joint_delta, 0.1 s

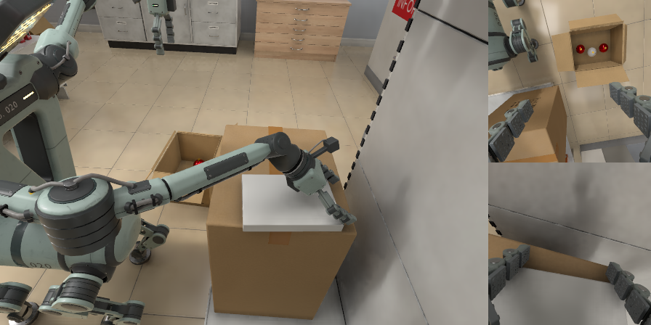R joints 92 14 -98 58 -124 49 56, 870 -47 660, 77 6 -64, 8 -100 0, 116. L joints 30 112 -2 113 121 -108 22, 333 437 832, 0 0 -100, 0 100 0, 116. Torso joints 80. Camera 641 -497 1139, -2 76 -65, 100 6 3

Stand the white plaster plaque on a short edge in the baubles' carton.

R509535488583455562601501 L500506492504502515498460
